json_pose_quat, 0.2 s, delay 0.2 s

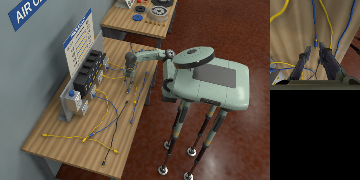R 562 -66 72, 0 21 -98, -100 -2 0, 27. Base. Camera 216 1169 1528, 15 -63 -76, -96 -28 4
{"arm": {"position": [0.562, -0.066, 0.072], "rotation": [0.073, -0.712, 0.695, 0.073], "gripper": 0.027}, "base": [0.000, 0.000, 0.000]}

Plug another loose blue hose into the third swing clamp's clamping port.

{"arm": {"position": [0.558, -0.065, 0.072]}}
